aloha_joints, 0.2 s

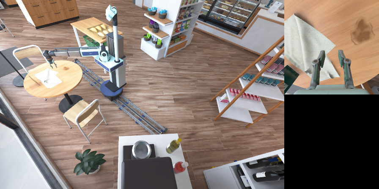R joints 36 90 132 135 0 -90 77, 635 -430 97, 0 0 -100, -92 40 0, 40. Torso joints 586. Base. Camera 1005 1376 1411, -53 -33 -78, -64 76 11
[0.634, 1.570, 0.132, 0.135, 0.001, -1.573, 1.343, 0.42, 0.586, 0.000, 0.000, 0.000]

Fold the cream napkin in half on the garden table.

[0.620, 1.506, 0.130, 0.133, 0.001, -1.510, 1.366, 0.42, 0.586, 0.000, 0.000, 0.000]
